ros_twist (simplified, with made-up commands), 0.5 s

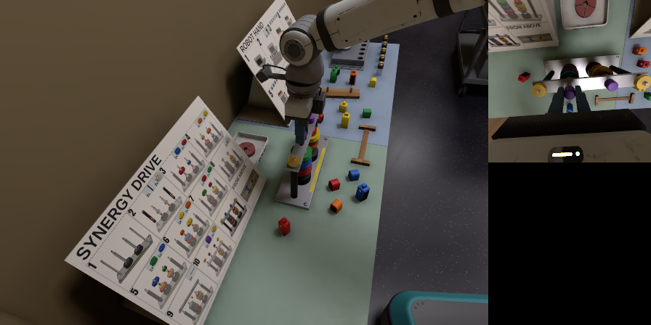R 590 -302 172, 0 1 -100, -29 -96 0, 21. Camera 621 206 638, 15 -66 -73, -99 -9 -12

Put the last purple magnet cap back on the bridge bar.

twist: {linear: {x: 0.001, y: 0.000, z: -0.021}, angular: {x: -0.01, y: -0.01, z: -0.02}}
gripper: {position: 0.000}
